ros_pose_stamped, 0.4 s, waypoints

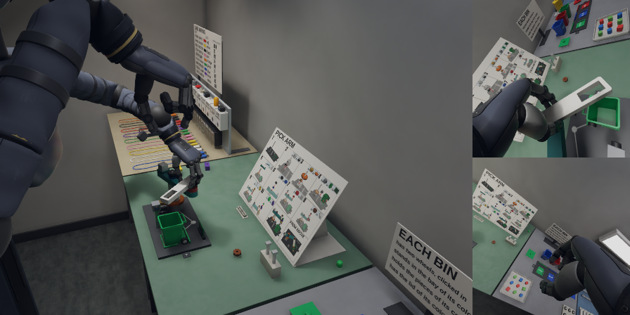R 420 -301 557, 0 0 -100, 98 19 0, 23, tips 14 21 124, 15 74 125, 6 43 74, -10 40 66, -21 39 59. L 458 110 187, -1 -4 -100, -78 62 -2, 26, tips 15 -25 124, 24 -66 125, 7 -66 125, -10 -43 56, -22 -42 51. Base. Camera 426 -872 788, 17 87 -47, 98 -18 1
right_pose: {position: {x: 0.4204, y: -0.3005, z: 0.5568}, orientation: {x: -0.635, y: -0.772, z: -0.001, w: 0.001}}
right_gripper: {position: 0.0228}
right_thumb: {thumb_x: 0.0145, thumb_y: 0.0207, thumb_z: 0.1241}
right_index: {index_x: 0.0148, index_y: 0.0736, index_z: 0.1251}
right_middle: {middle_x: 0.0064, middle_y: 0.0433, middle_z: 0.0740}
right_ring: {ring_x: -0.0098, ring_y: 0.0399, ring_z: 0.0657}
right_little: {little_x: -0.0211, little_y: 0.0387, little_z: 0.0593}
left_pose: {position: {x: 0.4579, y: 0.1103, z: 0.1873}, orientation: {x: 0.434, y: -0.901, z: 0.018, w: 0.013}}
left_gripper: {position: 0.0263}
left_thumb: {thumb_x: 0.0148, thumb_y: -0.0246, thumb_z: 0.1243}
left_index: {index_x: 0.0243, index_y: -0.0657, index_z: 0.1255}
left_middle: {middle_x: 0.0068, middle_y: -0.0660, middle_z: 0.1249}
left_ring: {ring_x: -0.0104, ring_y: -0.0426, ring_z: 0.0559}
left_little: {little_x: -0.0219, little_y: -0.0417, little_z: 0.0510}
base: {forward: 0.0000, left: 0.0000, turn_left: 0.000}

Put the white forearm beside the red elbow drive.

right_pose: {position: {x: 0.4204, y: -0.3006, z: 0.5568}, orientation: {x: -0.635, y: -0.772, z: -0.001, w: 0.001}}
right_gripper: {position: 0.0232}
right_thumb: {thumb_x: 0.0146, thumb_y: 0.0206, thumb_z: 0.1242}
right_index: {index_x: 0.0148, index_y: 0.0733, index_z: 0.1251}
right_middle: {middle_x: 0.0063, middle_y: 0.0437, middle_z: 0.0734}
right_ring: {ring_x: -0.0099, ring_y: 0.0400, ring_z: 0.0657}
right_little: {little_x: -0.0208, little_y: 0.0386, little_z: 0.0592}
left_pose: {position: {x: 0.4572, y: 0.1102, z: 0.1775}, orientation: {x: 0.434, y: -0.901, z: 0.018, w: 0.014}}
left_gripper: {position: 0.0111}
left_thumb: {thumb_x: 0.0169, thumb_y: -0.0503, thumb_z: 0.1163}
left_index: {index_x: 0.0224, index_y: -0.0524, index_z: 0.1215}
left_middle: {middle_x: 0.0060, middle_y: -0.0534, middle_z: 0.1199}
left_ring: {ring_x: -0.0102, ring_y: -0.0423, ring_z: 0.0560}
left_little: {little_x: -0.0213, little_y: -0.0410, little_z: 0.0513}
base: {forward: 0.0002, left: 0.0000, turn_left: 0.000}
